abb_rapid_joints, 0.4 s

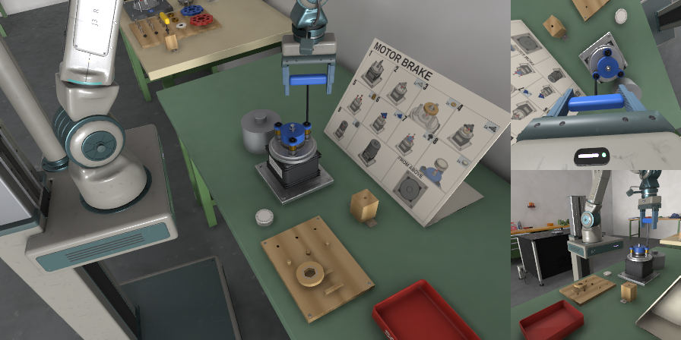R joints -21 21 -24 102 9 59 104, 540 15 266, 0 0 -100, -94 35 0, 84. Torso joints 545. Base. Camera 247 -672 737, 15 70 -70, 95 -29 -8
MoveAbsJ [-20.9,20.8,-23.8,102.2,9.4,59.0,104.1], vmax, fine, tool0;
g_MoveTo 84.1;
Set_torso [544.9];
Set_base [0.0,0.0,0.0];

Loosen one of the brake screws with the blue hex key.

MoveAbsJ [-20.7,21.1,-23.7,102.9,9.6,58.0,103.8], vmax, fine, tool0;
g_MoveTo 74.1;
Set_base [0.2,0.0,0.0];
